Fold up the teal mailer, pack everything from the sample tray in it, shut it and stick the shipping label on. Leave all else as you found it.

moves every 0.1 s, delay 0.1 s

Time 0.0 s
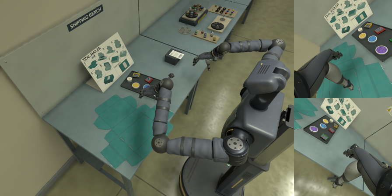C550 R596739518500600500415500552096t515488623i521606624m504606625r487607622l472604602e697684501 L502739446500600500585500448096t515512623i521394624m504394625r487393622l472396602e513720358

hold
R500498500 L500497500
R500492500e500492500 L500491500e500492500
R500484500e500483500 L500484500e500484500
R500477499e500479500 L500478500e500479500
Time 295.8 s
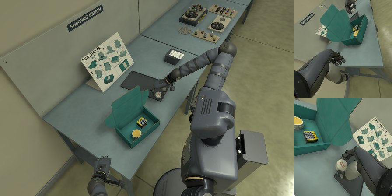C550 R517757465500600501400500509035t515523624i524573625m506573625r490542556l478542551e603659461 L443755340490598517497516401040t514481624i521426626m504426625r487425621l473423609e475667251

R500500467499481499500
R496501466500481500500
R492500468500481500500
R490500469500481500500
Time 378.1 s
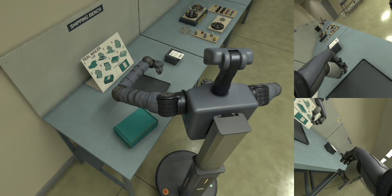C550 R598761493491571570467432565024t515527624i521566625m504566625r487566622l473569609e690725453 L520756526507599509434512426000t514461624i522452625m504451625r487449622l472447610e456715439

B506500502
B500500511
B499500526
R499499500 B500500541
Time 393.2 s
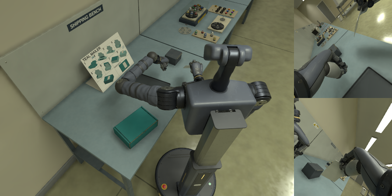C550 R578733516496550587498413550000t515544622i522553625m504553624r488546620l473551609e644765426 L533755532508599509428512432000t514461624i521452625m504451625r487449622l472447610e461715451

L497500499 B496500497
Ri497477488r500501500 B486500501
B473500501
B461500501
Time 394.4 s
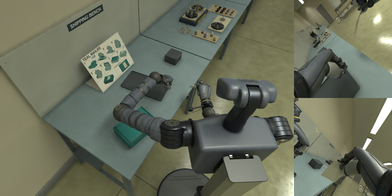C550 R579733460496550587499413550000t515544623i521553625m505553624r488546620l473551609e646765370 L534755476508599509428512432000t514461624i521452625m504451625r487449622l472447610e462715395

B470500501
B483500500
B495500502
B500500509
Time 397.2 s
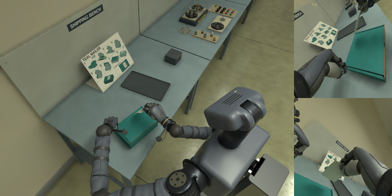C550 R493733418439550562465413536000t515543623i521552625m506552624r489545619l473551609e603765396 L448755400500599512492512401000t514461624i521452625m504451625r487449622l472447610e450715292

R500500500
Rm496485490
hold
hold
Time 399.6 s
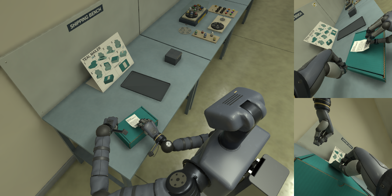C550 R484761410440550563466413536000t516543623i521552625m503551623r489547620l473551609e600767389 L448755400500599512492512401000t514461624i521452625m504451625r487449622l472447610e450715292

L523506531
L528507537
R501500501t502527487r500498499 L528507537
L527508536
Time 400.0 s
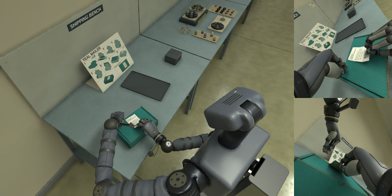C550 R484761410440550563466413536000t516543623i521552625m503551623r489547620l473551609e600767389 L460758415500599512492512401000t514461624i521452625m504451625r487449622l472447610e452719306

L527508534
L524512526
L518516517
L510515508
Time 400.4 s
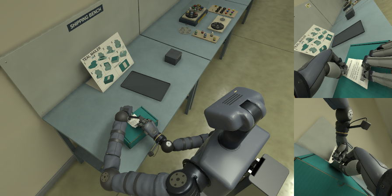C550 R484761410440550563466413536000t515543623i521552625m503551623r488547620l473551609e600767389 L470764426500599512492512401000t514461624i521452625m504451625r487449622l472447610e457723318

Rt501521490i499482491m502493496 L503511502
Rt500507498i500494498m501497499r500499500 L500507499i500498500
Rt500499500i500501500m499500500r500501500l500501500 Lt502483493i500505497m500504498
Rt500498500i500502500m499502500r500503500l500503500 Lt504470484i499513492m501508495
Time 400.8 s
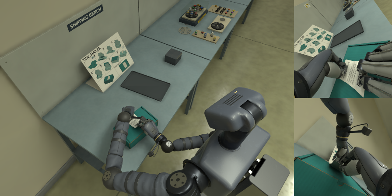C550 R484761410440550563466413536000t515541624i521553625m503553624r488547620l473551609e600767389 L471766427500599512492512401000t514460624i522452625m504451625r487449622l472447610e457724318

Rt500497500i500504500m499503500r500504500l500504500 Lt506464478i498516490m501510494
Rt500496500i500505500m500504500r500505500l500505500 Lt506470482i501515491m500508495
Rt500492500i500507500m501507500r500512501l500509500 Lt507468480i503519490m499510495
Rt500491500i500506500m501506501 Lt507469481
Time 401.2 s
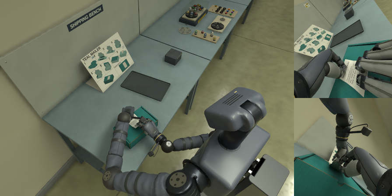C550 R484761410440550563466413536007t515536624i521558625m502558624r488554620l473558609e600767389 L471766427500599512492512401000t511454621i517449625m502451624r487449622l472447610e457725318

Rt500491501m501505502r499508502l500507500 Lt508470482m503509495
Rt500494501r499504501l500504500 Li501521490
R501500499t500492500i500505500m501505500r499506501l500507500 Lt508470483
R507499493t500490500i500507501m501507500r500508500l500508500 Li500521490
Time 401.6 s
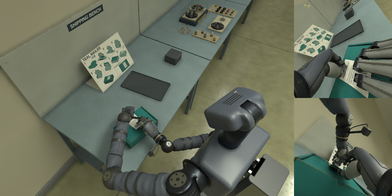C550 R484761410440550563466413536022t515526624i521563625m503563625r487564621l473566609e600767389 L471766427500599513492513401000t512453621i520450625m503451624r487450621l472447610e457725318

R516498486 Lt506473485i500518491m501508496
R529493485i500503500e524502497 Lt505481489i500513494m501506497
R539487489t500501500e533500501 Lt504489494i501509497m501504499
R543484500t500504500 Lt502498498i501504499m501501500
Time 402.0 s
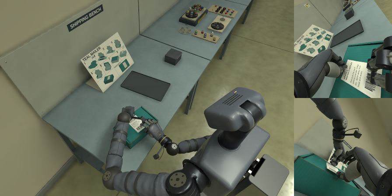C550 R495758404440550562466413536035t515519624i521569625m504569625r488570621l473572609e610767387 L470766427500599513492513401000t513451620i523452625m502450625r487450621l472447610e457725318

R542483511t500505500 L501502500t500507502i499498501m501500501
R540484521 L501497500t500505501
R537486527 L502492498
R535487530e536484525 L511491487e495496489
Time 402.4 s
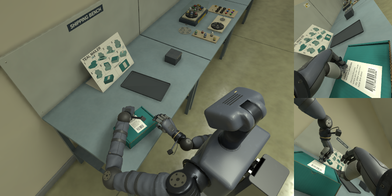C550 R513751412440550562465414536030t515524624i521569625m504569625r488570621l473572609e628764394 L471765427500599512492512401000t513456621i523450626m503450626r487450621l472447610e457724318

R534488530e535481526 L521495477e495499481
R528489524e528482521 L516502482
R520492516e520486514 L505506494
R509496509e510493507 L500509500
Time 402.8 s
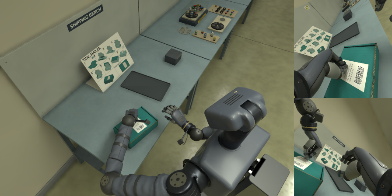C550 R526746422440550562466413536030t515524624i521569625m504569625r488570621l473572609e641756403 L477764420500599512492512401000t513457621i523449626m503450626r487450622l472447610e456724313

R502500504 L500508501
L500499500m500500499
L502492497
L513491486t500500501
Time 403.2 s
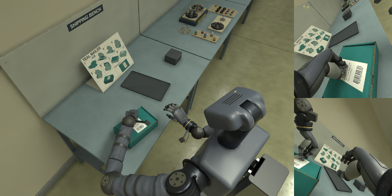C550 R526746423440550562466413536030t515524624i521569625m504569625r488570621l473572609e642755404 L477765420500599512492512401000t513457621i523449626m503450625r487450622l472447610e456725313

L523495476i499501500m500501500
L517502482
L506506494
L501508500m501501499
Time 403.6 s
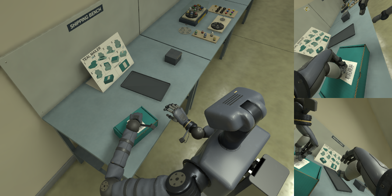C550 R527746423440550563466413536030t515524624i521569625m504569625r488570621l473572609e642755404 L484765413500599512492512401000t513457622i522450626m503450626r487450622l472447610e456726307

L500507501
L500497500
L500486498r500499500
L499480491t500506501i501492502m500495500r500494501l499495500
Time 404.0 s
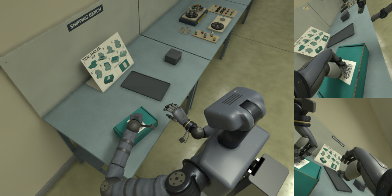C550 R526746423440550563466413536030t515524624i521569625m504569625r488570621l473572609e642755404 L484763413500599512492512401000t513457622i522450626m504450625r487449622l472447610e456726307

L496480483t499517502i501485502m500489501r500489500l499489501
L487481474t499523502i501478501m500479501r500478501l500481500
L478482467t500518501i499481500m500485500r501483500
L472484465i499489498m500488499r500488499
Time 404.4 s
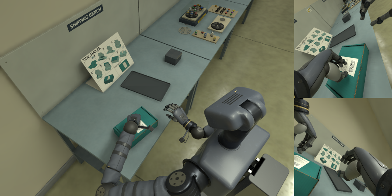C550 R526746423440550562466413536030t515524624i521569625m504569625r488570621l473572609e642755404 L478755402500599512492512401032t512478624i522430628m504431626r487429622l472429610e452720296

L470487465t501503500i499495498r500496499l501494499
L469489466t501501500
L469489467t501500500
L469488467e502477463
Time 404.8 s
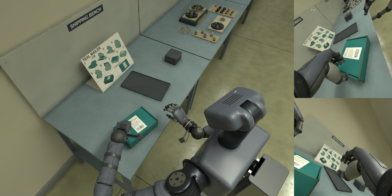C550 R526746423440550562466413536030t515524624i521569625m504569625r488570621l473572609e642755404 L464749387500599512492512401041t513482624i521425626m504426625r487425621l473423609e451712279

L469489467t501499500e504478465
L475491473t501499500e504482474
L483494481
L491497491t501500500
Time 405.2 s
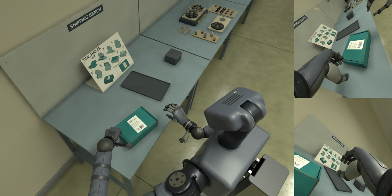C550 R526746423440550563466413536030t515524624i521569625m504569625r488570621l473572609e642756404 L453745375500599513492512401040t514481624i521425626m504426625r487425621l473423609e452704267

L497499498
hold
hold
hold
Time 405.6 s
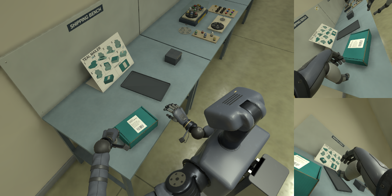C550 R526746423440550563466413536030t515524624i521569625m504569625r488570621l473572609e642756404 L452745375500599512492512401040t515481624i521425626m504426625r487425621l473423609e453703266

hold
hold
R501500500
hold
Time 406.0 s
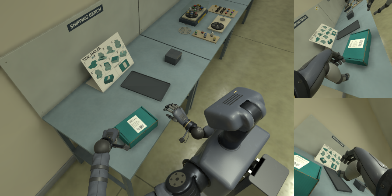C550 R527746423440550563466413536030t515524624i521569625m504569625r488570621l473572609e642756404 L452745375500599512492512401040t515481624i521425626m504426625r487425621l473423609e453703266

hold
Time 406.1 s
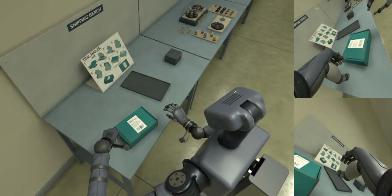C550 R527746423440550563466413536030t515524624i521569625m504569625r488570621l473572609e642755404 L452745375500599512492512401040t515481624i521425626m504426625r487425621l473423609e453703266

hold
hold
hold
hold
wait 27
done
